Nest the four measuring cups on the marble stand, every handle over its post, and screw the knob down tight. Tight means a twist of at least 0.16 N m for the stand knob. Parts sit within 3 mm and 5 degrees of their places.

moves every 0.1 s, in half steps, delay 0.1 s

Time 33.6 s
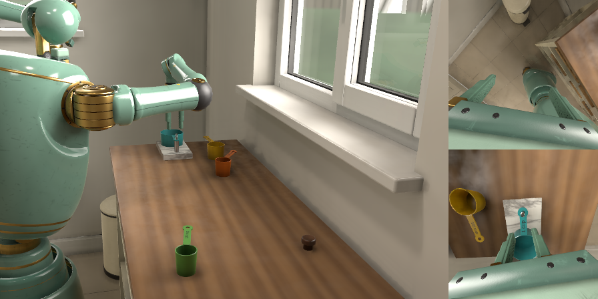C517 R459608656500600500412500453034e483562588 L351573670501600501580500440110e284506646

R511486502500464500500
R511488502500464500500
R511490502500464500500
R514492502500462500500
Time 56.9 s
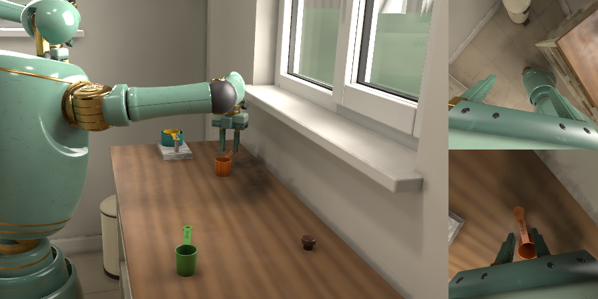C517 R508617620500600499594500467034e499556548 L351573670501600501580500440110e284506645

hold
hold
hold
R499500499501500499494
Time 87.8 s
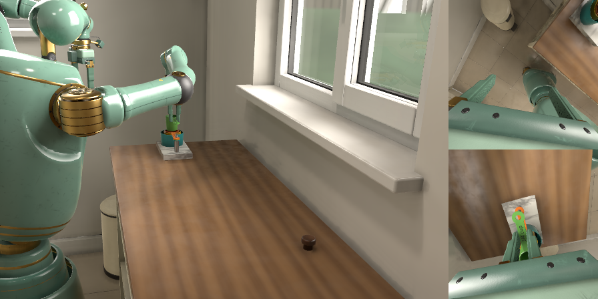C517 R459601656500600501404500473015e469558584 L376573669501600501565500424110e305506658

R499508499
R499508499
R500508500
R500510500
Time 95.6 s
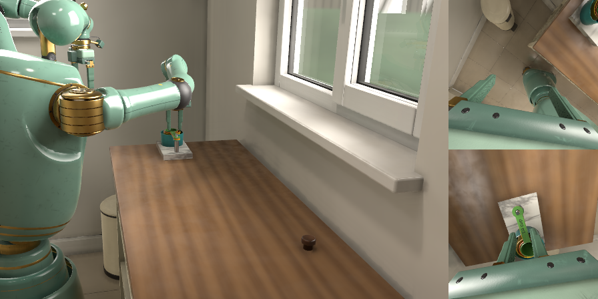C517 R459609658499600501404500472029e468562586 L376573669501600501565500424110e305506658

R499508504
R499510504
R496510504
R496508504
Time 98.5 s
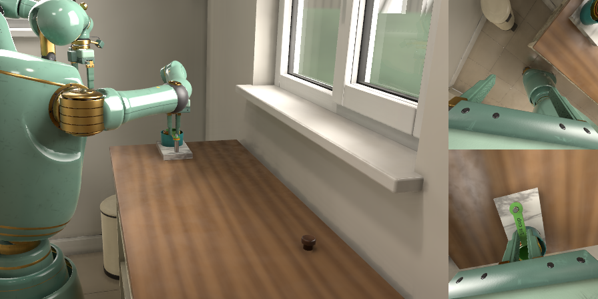C517 R458615660500600501404500472016e465565587 L376573669501600501565500424110e305506658

hold
R501500499500500500530
R501498499
hold
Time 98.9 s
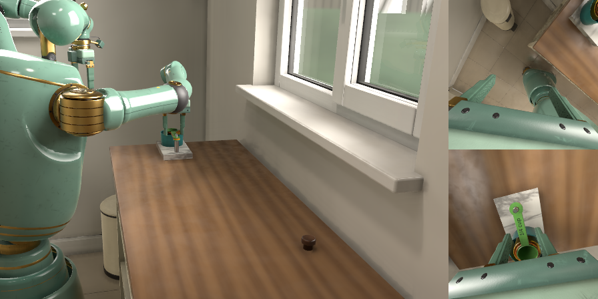C517 R458615660500600500404500472050e465565587 L376573669501600501565500424110e305506658

hold
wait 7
R499492499500500500503
R500486500
R500478500
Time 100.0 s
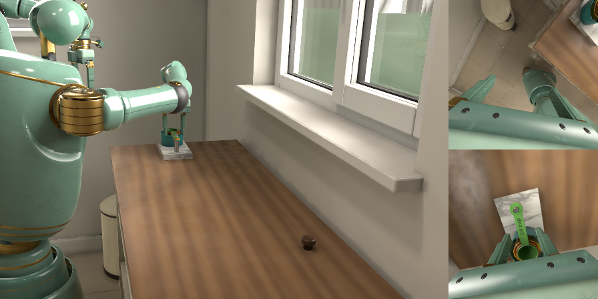C517 R458614660500600500404500472053e465565587 L376573669501600501565500424110e305506658

R500472497
R500472497
R501474496
R508478485
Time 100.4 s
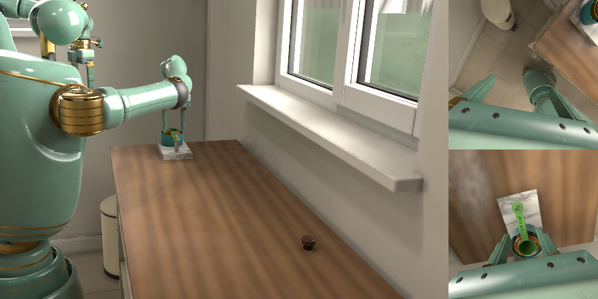C517 R458609659500600500404500472053e465561587 L376573669501600501565500424110e305506658

R515480474
R526482456500502500500
R533484441
R539488433
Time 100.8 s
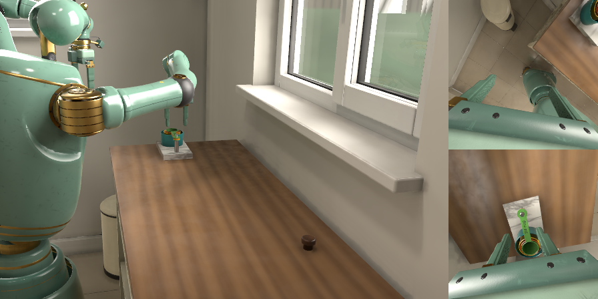C517 R462605654500600501404500472053e471559582 L376573669501600501565500424110e305506658

R543490428500502500500
R543496428
R538500430497502500500
R540500428
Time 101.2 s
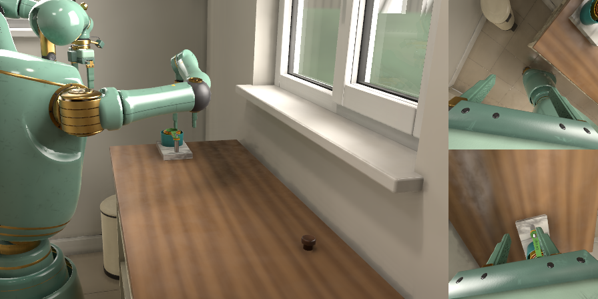C517 R471603639500600502404501473053e483560568 L376573669501600501565500424110e305506658

R541500427499502501500
R542502423
R544502421499502501500
R545502420
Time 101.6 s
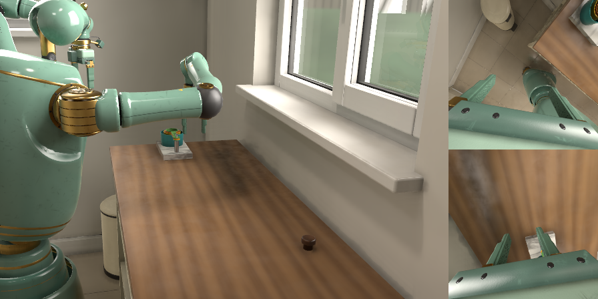C517 R480603623500600501403500474053e491560552 L376573669501600501565500424110e305506658

R545504417499502499500
R545504414
R546502412499502501500
R546502412499504501500
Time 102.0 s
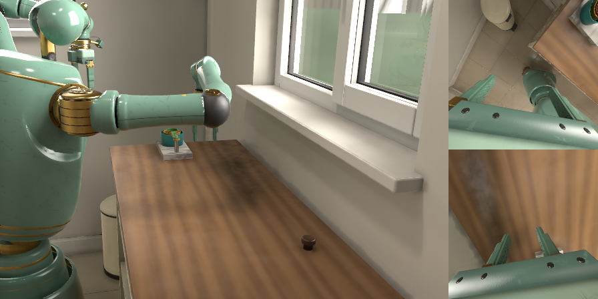C517 R490604605500600501403501476053e496561534 L376573669501600501565500424110e305506658

R547502414
R547504414
R545504414499502499500
R546504412
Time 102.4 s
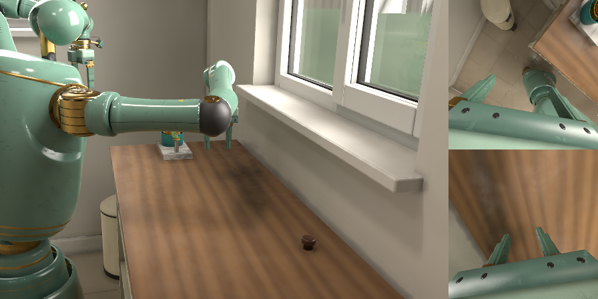C517 R500605587500600501403500477053e496561515 L376573669501600501565500424110e305506658

R545502417500502500500
R544504418499502501500
R542506420499504501500
R546506418
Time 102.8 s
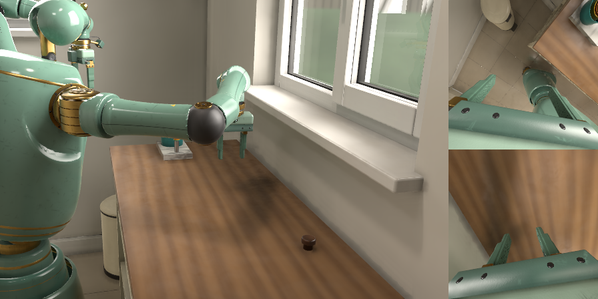C517 R510606568500600501402500479053e492561499 L376573669501600501565500424110e305506658

R546506415499502499500
R545508414499502499500
R545510414499504499500
R545512414
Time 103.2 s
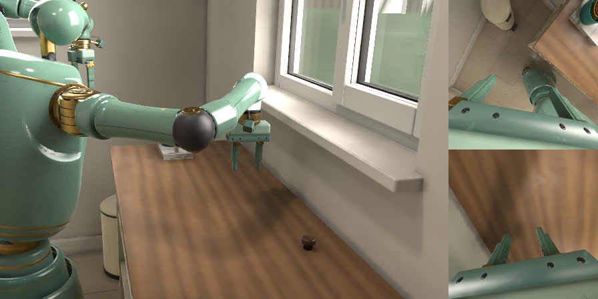C517 R520607550499600501402500481053e486562486 L376573669501600501565500424110e305506658

R545512411500502500500
R545512414500502500500
R545514414499504499500
R544514418
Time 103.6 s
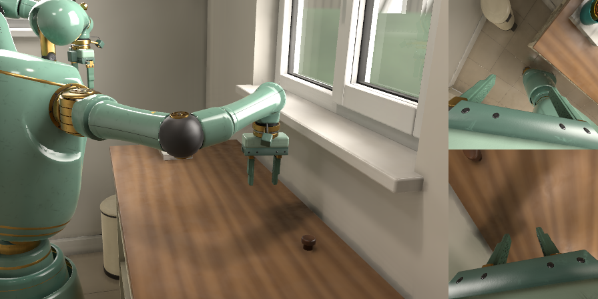C517 R530610531499600501402499483053e481562478 L376573669501600501565500424110e305506658

R542512423
R541512427499502499500
R537514431500504500500
R533514439501504499500
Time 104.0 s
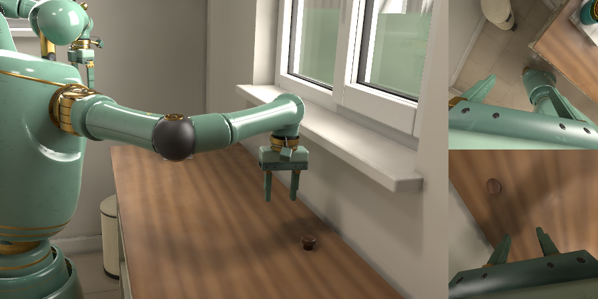C517 R540613514499600500401499484053e479563475 L376573669501600501565500424110e305506658

R531514444
R530512449499502499500
R528512453
R526512459499502499500
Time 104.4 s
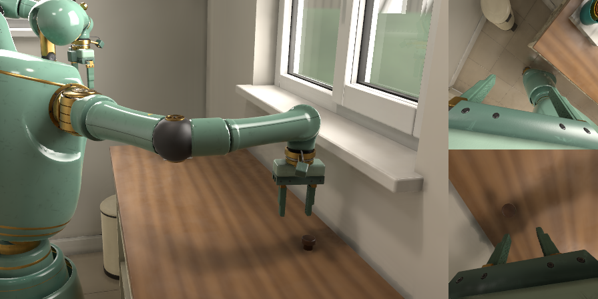C517 R546616502499600501401500486053e479563476 L376573669501600501565500424110e305506658

R525512463
R518512471499502499500
R513512479
R508510488
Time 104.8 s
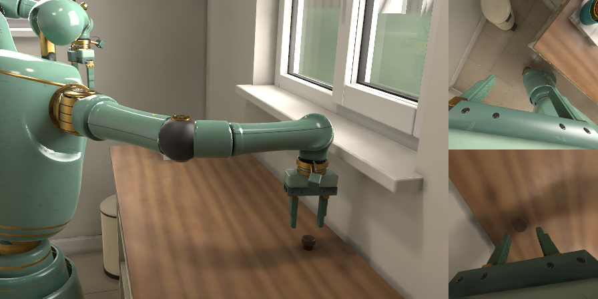C517 R552620493499600501401499488053e481564479 L376573669501600501565500424110e305506658

R503508494
R500506497
R500504497
R501502499
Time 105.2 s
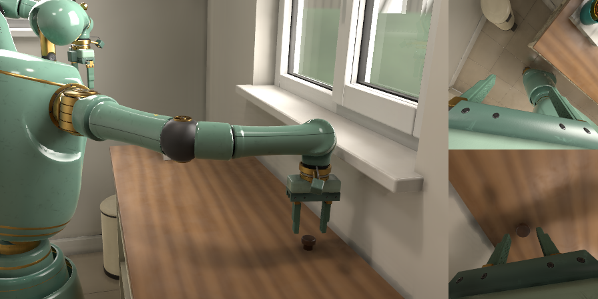C517 R553622491500600500401500488053e482565480 L376573669501600501565500424110e305506658

hold
hold
hold
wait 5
R499500499500500500497
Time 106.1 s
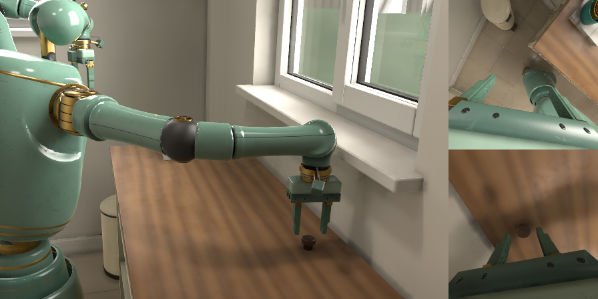C517 R553622491500600500401500488053e482565480 L376573669501600501565500424110e305506658

R499502499
R499506501500500500497
R499510501
R500514500501500499497
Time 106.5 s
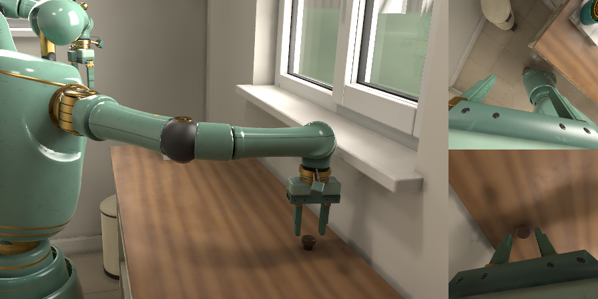C517 R553623491500600500401500488047e482565480 L376573669501600501565500424110e305506658

R499518499
R499518499
R499516501
R499514501
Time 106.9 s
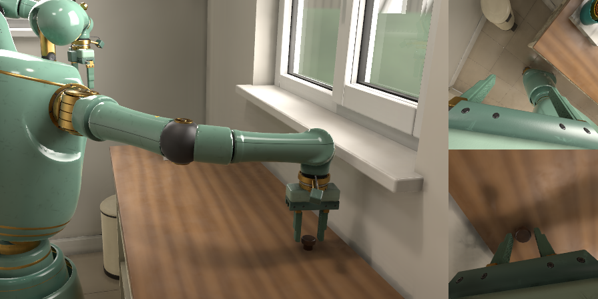C517 R553627491500600501401500488044e482566480 L376573669501600501565500424110e305506658

R500512500
R500506500
R500502500
hold
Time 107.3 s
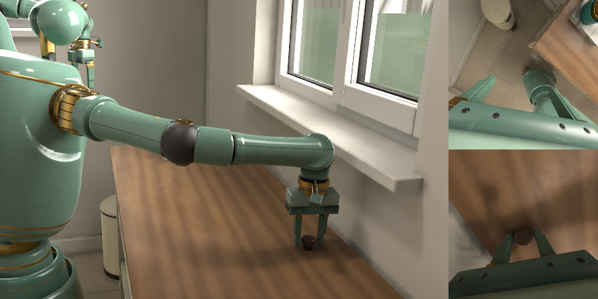C517 R553630491500600501401500488044e482567480 L376573669501600501565500424110e305506658

R499500499
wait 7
R500500500501500501492
hold
R499498501500500500500
